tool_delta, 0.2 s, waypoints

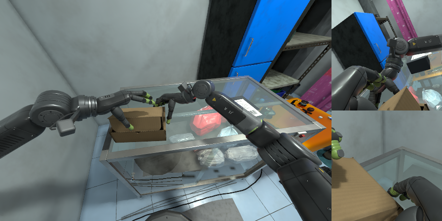R -34 372 369, -51 80 -32, -61 -7 79, 96, tips 15 -13 123, 21 93 127, 4 106 126, -13 107 122, -28 104 102. L -94 277 273, 55 82 14, -64 53 -56, 96, tips 15 12 123, 21 -106 124, 4 -106 125, -13 -107 122, -28 -103 103. Base. Head 8 32. Camera 426, -2 69 72, 100 3 0

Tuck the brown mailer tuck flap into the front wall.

R500500500t500500500i500509498m500500500r500500500l500500500 L491518482490496508500t500500500i500500500m500500500r500501500l500499499 B500500500
